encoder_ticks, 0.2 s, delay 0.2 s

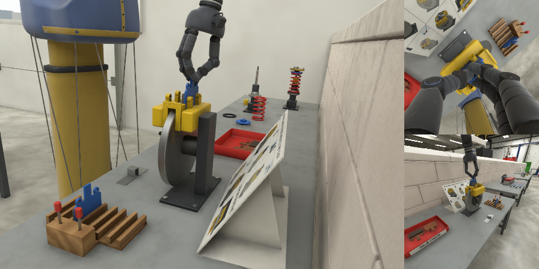R joints 109 24 -128 88 -72 16 -92, 836 -236 362, -7 -19 -98, -47 -86 20, 0, tips 0 -7 175, 15 3 175, -15 8 178. Torso joints 887. Base. Camera 1347 -891 463, -56 77 -31, 80 60 6
3289,2319,588,3051,1225,2235,1001,0,0,-7,175,15,3,175,-15,8,178,887,0,0,2048

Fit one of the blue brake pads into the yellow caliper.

3265,2314,574,3044,1252,2218,1008,0,0,8,167,15,-6,171,-15,-10,169,887,0,0,2048
